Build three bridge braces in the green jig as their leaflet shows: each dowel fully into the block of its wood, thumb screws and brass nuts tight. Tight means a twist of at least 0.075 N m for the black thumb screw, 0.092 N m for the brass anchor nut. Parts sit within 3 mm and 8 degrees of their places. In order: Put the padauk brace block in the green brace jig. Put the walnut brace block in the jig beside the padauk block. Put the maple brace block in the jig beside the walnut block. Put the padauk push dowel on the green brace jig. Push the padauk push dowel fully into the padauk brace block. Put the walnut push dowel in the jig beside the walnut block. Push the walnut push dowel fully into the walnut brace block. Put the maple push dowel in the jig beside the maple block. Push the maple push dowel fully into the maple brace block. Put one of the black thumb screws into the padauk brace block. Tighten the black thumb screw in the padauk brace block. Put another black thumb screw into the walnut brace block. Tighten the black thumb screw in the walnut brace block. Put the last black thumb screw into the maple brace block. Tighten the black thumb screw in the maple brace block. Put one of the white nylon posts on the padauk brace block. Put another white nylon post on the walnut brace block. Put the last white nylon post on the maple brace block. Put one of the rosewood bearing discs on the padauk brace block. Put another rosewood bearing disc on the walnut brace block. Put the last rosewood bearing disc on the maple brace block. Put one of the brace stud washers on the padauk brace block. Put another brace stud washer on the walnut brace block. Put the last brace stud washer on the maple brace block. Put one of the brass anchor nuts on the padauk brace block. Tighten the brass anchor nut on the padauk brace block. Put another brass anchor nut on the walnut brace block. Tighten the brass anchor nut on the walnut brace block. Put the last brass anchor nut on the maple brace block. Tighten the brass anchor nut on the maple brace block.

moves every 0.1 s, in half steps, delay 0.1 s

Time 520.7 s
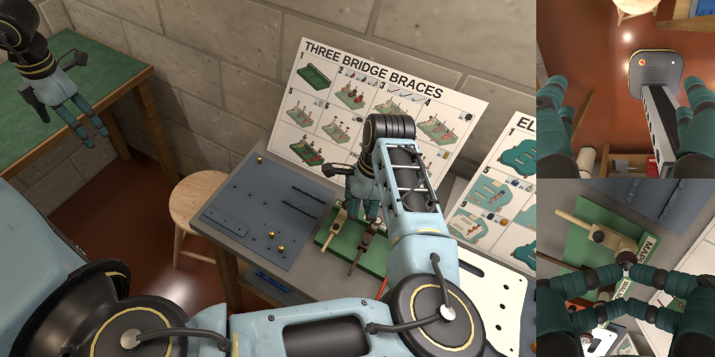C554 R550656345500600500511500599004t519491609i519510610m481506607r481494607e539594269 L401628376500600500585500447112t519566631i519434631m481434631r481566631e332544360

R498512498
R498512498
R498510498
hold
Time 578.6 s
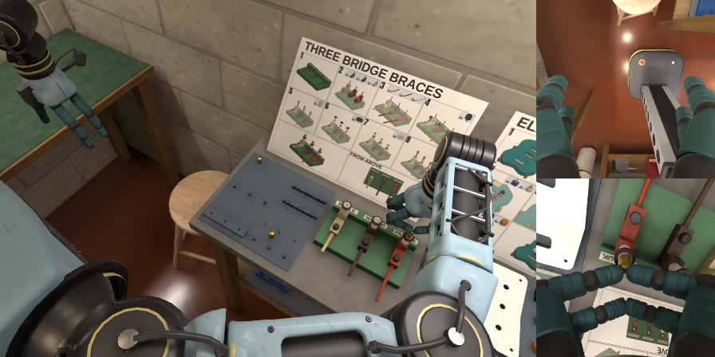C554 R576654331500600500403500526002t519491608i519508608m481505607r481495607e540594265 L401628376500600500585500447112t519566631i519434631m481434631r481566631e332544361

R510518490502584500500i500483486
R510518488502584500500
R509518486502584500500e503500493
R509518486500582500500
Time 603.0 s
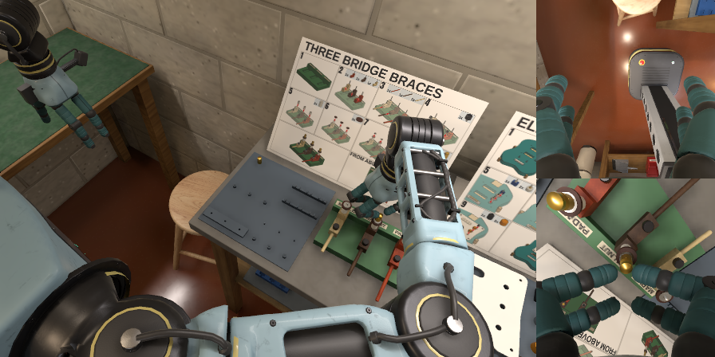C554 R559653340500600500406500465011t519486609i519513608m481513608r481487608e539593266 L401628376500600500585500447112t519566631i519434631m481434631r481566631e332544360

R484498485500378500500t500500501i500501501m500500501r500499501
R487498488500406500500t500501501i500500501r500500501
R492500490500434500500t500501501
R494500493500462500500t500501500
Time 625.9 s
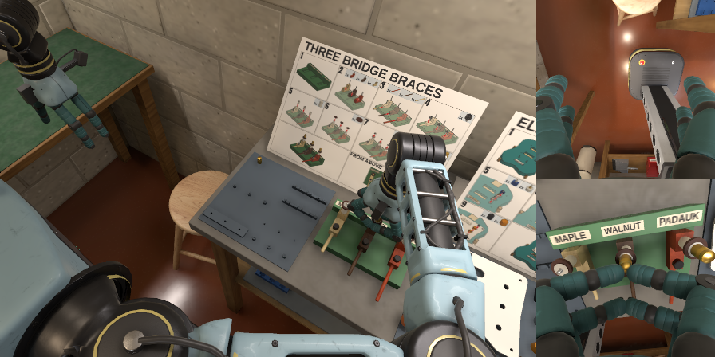C554 R557653333500600501571500430002t519491609i519509609m481506608r481494608e540594257 L401628376500600500585500447112t519566631i519434631m481434631r481566631e331545360

hold
hold
hold
hold
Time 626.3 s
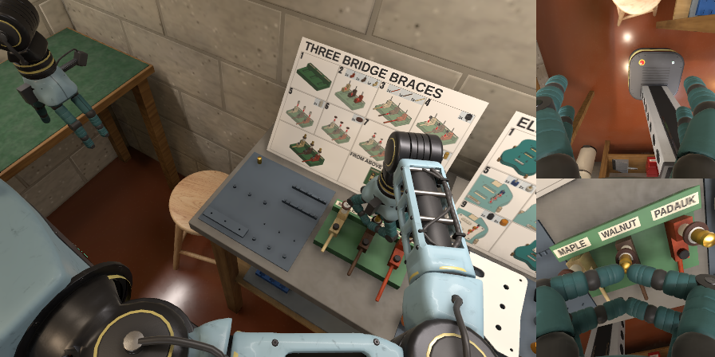C554 R556653333500600501560500420002t519491609i519509609m481506608r481494608e540594258 L401628376500600500585500447112t519566631i519434631m481434631r481566631e331546360

Ri500493496m500496497r500504497
Rt500502499i500497498m500498499r500502499
Rt500499500i500501500m500501500r500499500
Rt500497500i500503500m500503500r500497500
Rt500496500i500504500m500503500r500497500
hold
Rt500499500
R500498498500492500500i500500501m500503500r500497500
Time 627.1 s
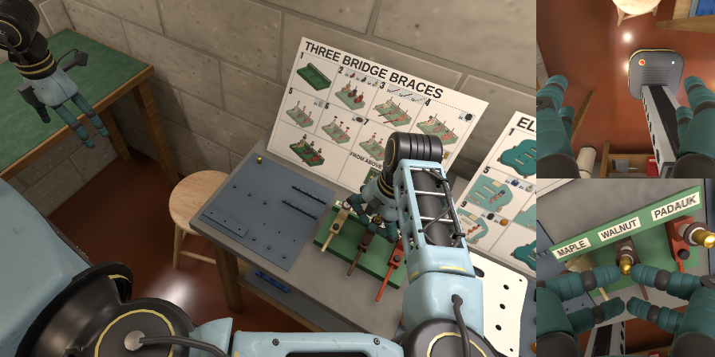C554 R556654333500600500560500420008t519488609i519512609m481509608r481491608e540594258 L401628376500600500585500447112t519566631i519434631m481434631r481566631e331546360

R501498496500480500500
R507498492500446500500
R512498489500406500500m500502501r500498501
R516498488500374500500r500499501
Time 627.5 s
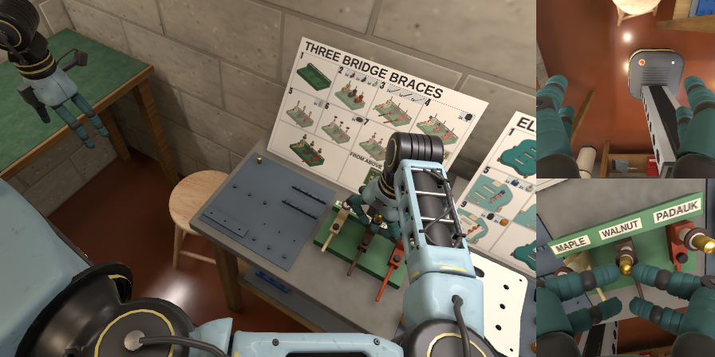C554 R557654333500600500569500428008t519488609i519512609m481511608r481488608e540594258 L401628376500600500585500447112t519566631i519434631m481434631r481566631e331546360

R520498489500358500500
R521498493500354500500
R522498499500352500500e501494512
R522498506500350500500
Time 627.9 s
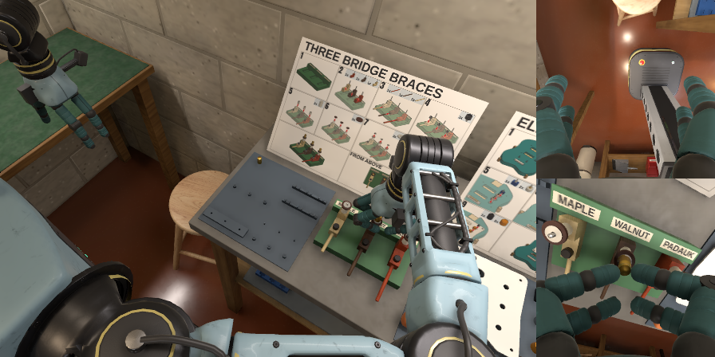C554 R560654331500600500600500494008t519488609i519512610m481512609r481488609e540594257 L401628376500600500585500447112t519566631i519434631m481434631r481566631e331546360

R519498510500350500500
R515500513500350500500
R512498516500350500500
R508498519500350500500
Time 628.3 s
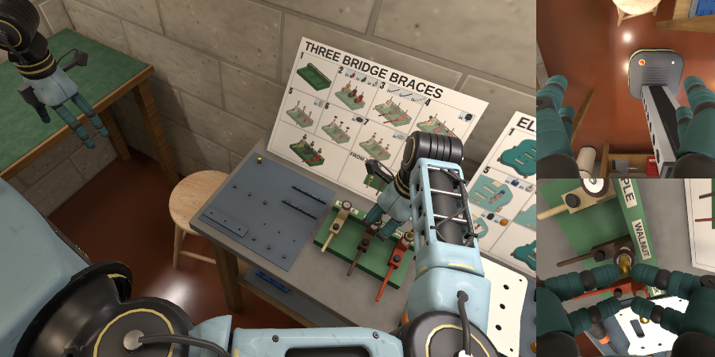C554 R564654333499600500571501571008t519488609i519512610m481513609r481488609e540594260 L401628376500600500585500447112t519566631i519434631m481434631r481566631e331545360

R505498522500350500500e498498527
R501498522502352500500e500492529
R495498524502352500500
R490498521502350500500
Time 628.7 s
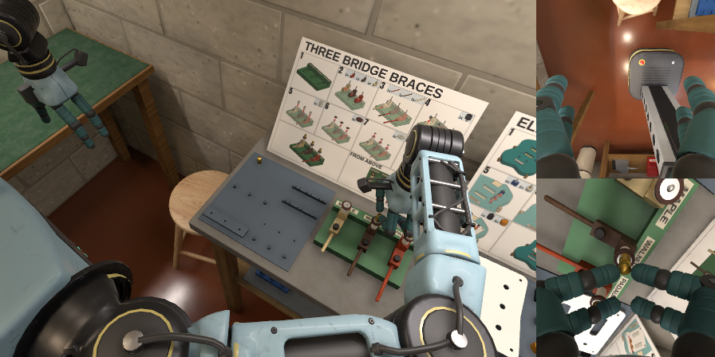C554 R565654336499600499494501600008t519488609i519512610m481513609r481488609e540594264 L401628376500600500585500447112t519566631i519434631m481434631r481566631e331545360

R483498518502350498500
R481498514500350498500
R478498511500350500500
R477498507500350500500
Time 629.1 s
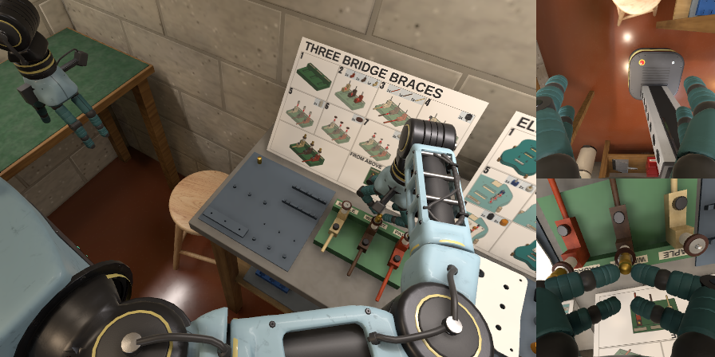C554 R563654339500600500421500561008t519488609i519512610m481513609r481488609e540594267 L401628376500600500585500447112t519566631i519434631m481434631r481566631e331545360

R476500501500352500500e500496500
R474500495500352500500e501494496
R476500491500352500500e502492489
R479498488500358500500
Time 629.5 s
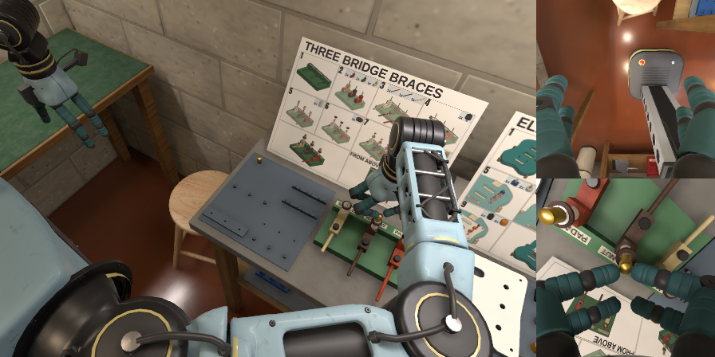C554 R559654340500600499402500481008t519488609i519512610m481513609r481488609e540593267 L401628376500600500585500447112t519566631i519434631m481434631r481566631e332545360

R483498487502370500500
R487498486500398500500
R492498490500426500500
R494498491500456500500
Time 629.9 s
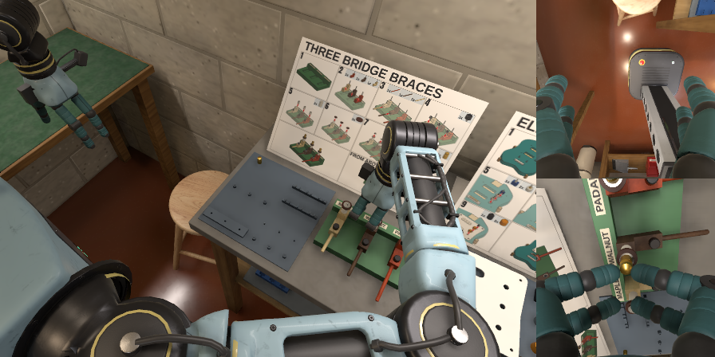C554 R556654339501600500440501420008t519488609i519512610m481513609r481488609e540593264 L401628376500600500585500447112t519566631i519434631m481434631r481566631e332545360

hold
hold
hold
hold
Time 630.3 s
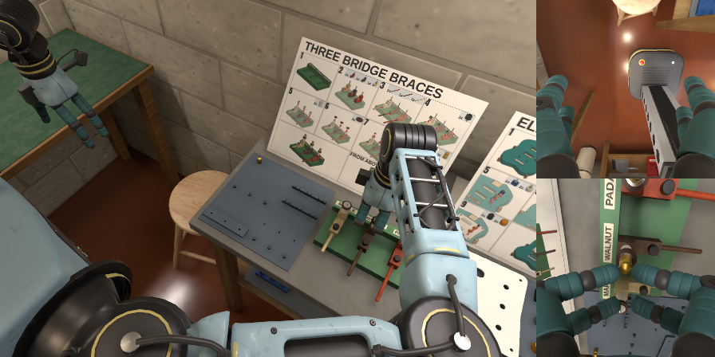C554 R556654338501600500457501410008t519488609i519512610m481513609r481488609e540593263 L401628376500600500585500447112t519566631i519434631m481434631r481566631e332545360

Rt500502501i500497500m500498500r500502500
Rt500504501i500495500m500495500r500505500
Rt500505500i500495499r500505500
Ri500499500m500495500r500505500
Rt500499500m500495500r500505500
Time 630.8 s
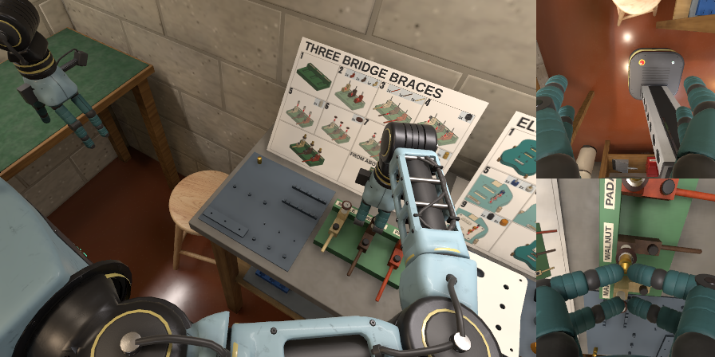C554 R556653338501600500457501410002t519491610i519509609m481508609r481492609e540593263 L401628376500600500585500447112t519566631i519434631m481434631r481566631e332545360

Rt500502499i500497498m500498499r500502499
Rt500503498i500495497m500498497r500502497
R500502500500508500500
R500502502500520500500t500504498i500494497m500497497r500503497
R503502505500554500500
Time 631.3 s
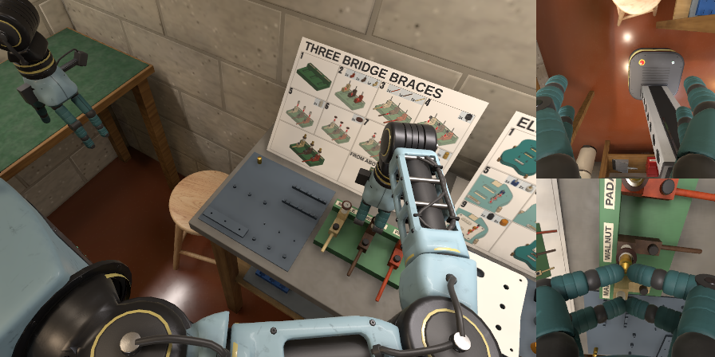C554 R556653338501600500456500410002t519491609i519509609m481507608r481494608e540593263 L401628376500600500585500447112t519566631i519434631m481434631r481566631e332545360

R508502510500594500500t500504497i500493496m500496498r500504498
R515502511500626500500e498502521
R519502510500642500500t500505497i500492495m500495497r500505497e498500521
R522502508500648500500e498500517
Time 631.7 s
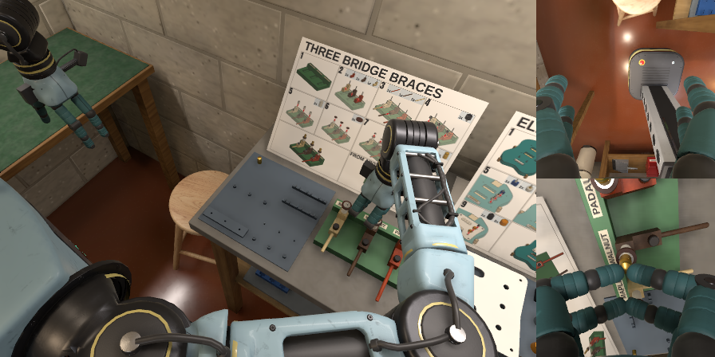C554 R557653339501600500423500437002t519491609i519509609m481506608r481494608e540593265 L401628376500600500585500447112t519566631i519434631m481434631r481566631e332545360

R523502503502650500500e499502513
R524502497502652500500e499502506
R523502493502652500500e500500502
R520502488500650500500
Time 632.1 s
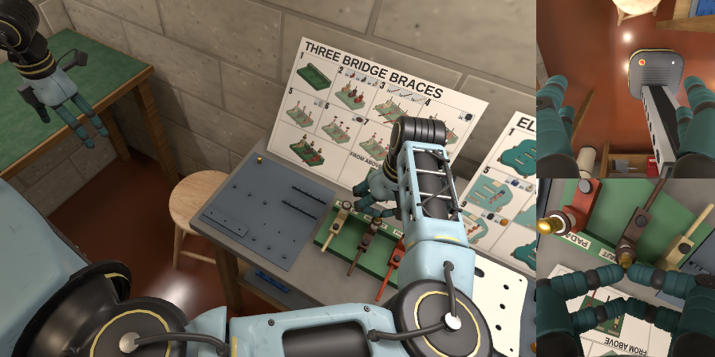C554 R561653340500600499401500515001t519491609i519509609m481506608r481494608e540593267 L401628376500600500585500447112t519566631i519434631m481434631r481566631e332545360

R517502484500650500500
R514502479500650500500
R509502477500652500500
R505502474500652500500
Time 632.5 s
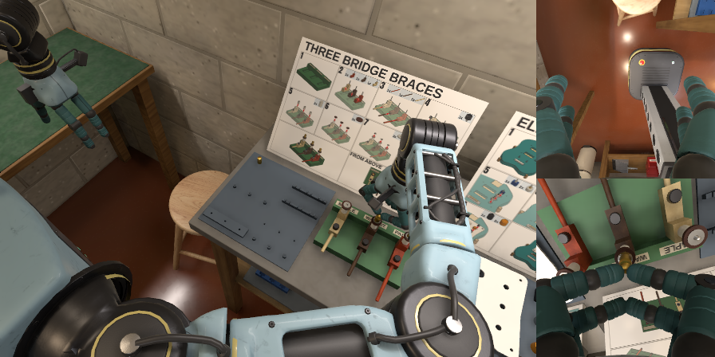C554 R564653338500600499446501584001t519491609i519509609m481506608r481494608e540593266 L401628376500600500585500447112t519566631i519434631m481434631r481566631e331545360

R500502473500652500500
R496502474500650500500e500498473
R493502475500650500500e501496475
R487502478500650500500e501496477
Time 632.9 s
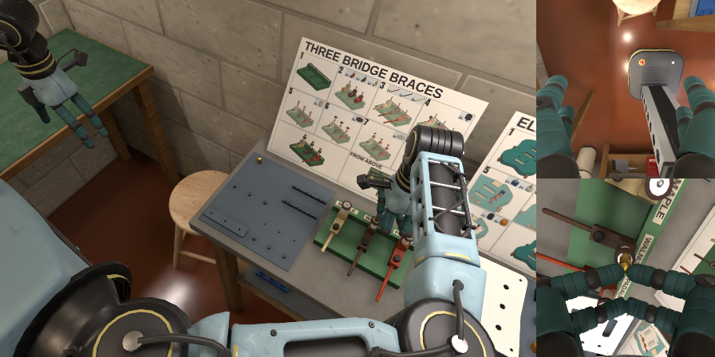C554 R564653335499600500527500596001t519491609i519509609m481506608r481494608e540594262 L401628376500600500585500447112t519566631i519434631m481434631r481566631e331545360

R482502481500652500500e502496479
R479502486500652500500
R476502491500652500500
R474502495500650500500
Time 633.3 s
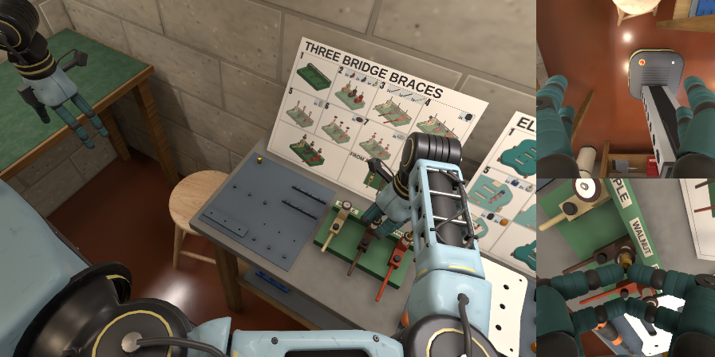C554 R562653332500600500590500543001t519491609i519509609m481506608r481494608e540593258 L401628376500600500585500447112t519566631i519434631m481434631r481566631e331545360

R475502499498650500500
R478502503498642500500
R481504506500630500500
R485504507500604500500
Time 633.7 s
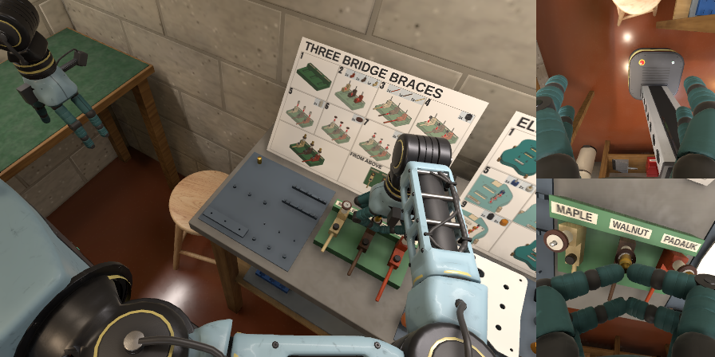C554 R558653332500600500593500462001t519491609i519509609m481506608r481494608e540594257 L401628376500600500585500447112t519566631i519434631m481434631r481566631e331545360

R489502506500576500500
R493502504500546502500
R496502501500524502500
hold
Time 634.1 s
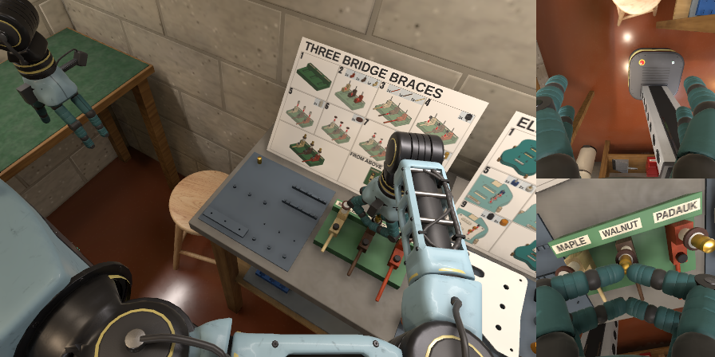C554 R557653333500600501564500423001t519491609i519509609m481506608r481494608e540595258 L401628376500600500585500447112t519566631i519434631m481434631r481566631e331545360

hold
hold
Ri500493495m500496497r500504497
Rt500502499i500497498m500498499r500502499
Rt500499500i500501500m500501500r500499500
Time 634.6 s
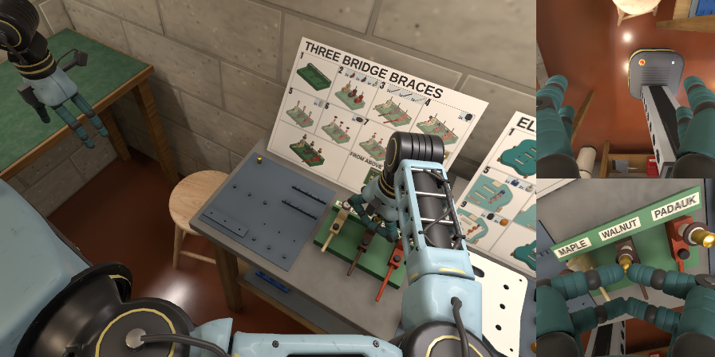C554 R556653333500600501561501420001t519491609i519509609m481506608r481494608e540595258 L401628376500600500585500447112t519566631i519434631m481434631r481566631e331545360

Rt500497500i500503500m500503500r500497500
Rt500495500i500504500m500504500r500496500
Rt500496500
R498500498t500499500
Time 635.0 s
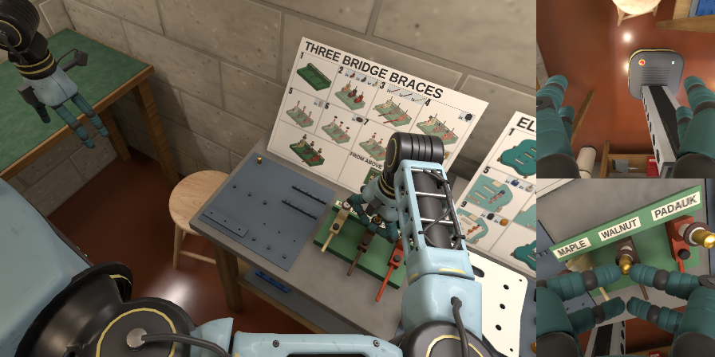C554 R556654333500600501560501420008t519488609i519512609m481509608r481491608e540595258 L401628376500600500585500447112t519566631i519434631m481434631r481566631e331545360

Rm500502500r500498500
Rm500502500r500498500
R500498498500492498500e501490504
R501498496500480498500m500501501e500492502
R507498492500446500500r500499501
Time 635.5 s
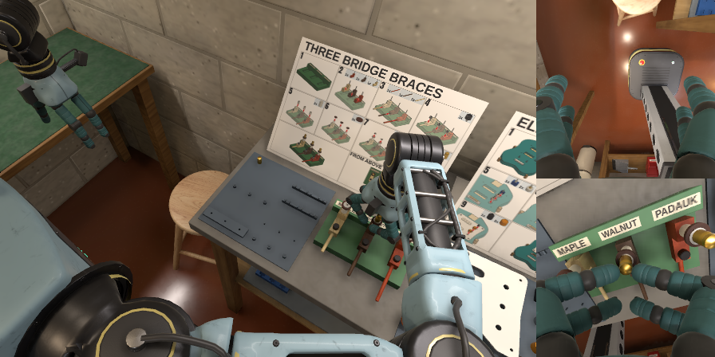C554 R556654333500600501562501422009t519488609i519513609m481512608r481488608e540595258 L401628376500600500585500447112t519566631i519434631m481434631r481566631e331545360

R510498490500408500500
R516498488500378500500
R520498489500362500500
R522500495500356500500
